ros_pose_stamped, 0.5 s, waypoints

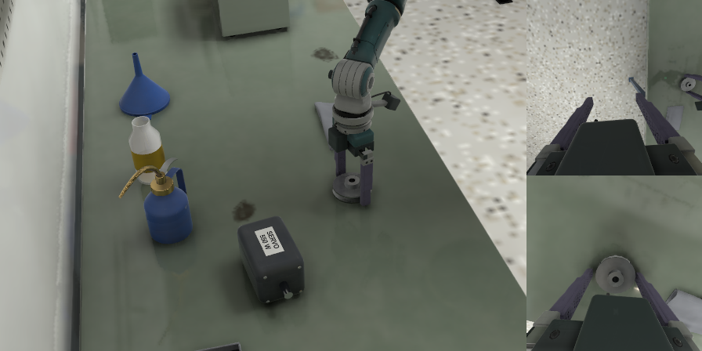R 160 -374 18, 0 0 -100, -97 -24 0, 80. L 241 -13 294, 0 0 -100, 0 -100 0, 80. Camera 1156 -660 897, -77 9 -63, 18 98 -7
right_pose: {position: {x: 0.1602, y: -0.3741, z: 0.0177}, orientation: {x: -0.787, y: 0.616, z: 0.000, w: 0.002}}
right_gripper: {position: 0.0800}
left_pose: {position: {x: 0.2413, y: -0.0132, z: 0.2942}, orientation: {x: 1.000, y: 0.000, z: 0.000, w: 0.000}}
left_gripper: {position: 0.0800}

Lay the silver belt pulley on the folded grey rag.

right_pose: {position: {x: 0.1602, y: -0.3742, z: 0.0180}, orientation: {x: -0.787, y: 0.616, z: -0.001, w: 0.002}}
right_gripper: {position: 0.0605}
left_pose: {position: {x: 0.2414, y: -0.0133, z: 0.2943}, orientation: {x: 1.000, y: 0.000, z: 0.000, w: 0.001}}
